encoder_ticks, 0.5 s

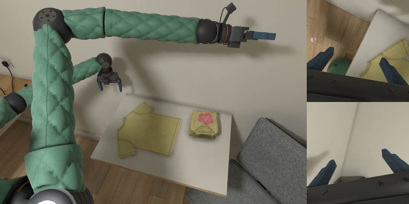R joints 118 -19 102 105 -56 7 92, 666 -799 628, 4 -99 -9, -86 -8 50, 110. L joints 68 10 -68 79 64 -102 61, 850 -112 156, 0 0 -100, 0 -100 0, 110. Torso joints 705. Base. Camera -36 -508 1017, 68 11 -73, 11 -99 -4
3393,1837,3209,3243,1407,2125,3096,110,2819,2164,1278,2945,2775,887,2747,110,705,0,0,2048

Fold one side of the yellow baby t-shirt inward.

3294,1841,3092,3244,1360,1955,3022,110,2819,2164,1278,2945,2775,887,2747,110,705,0,0,2048
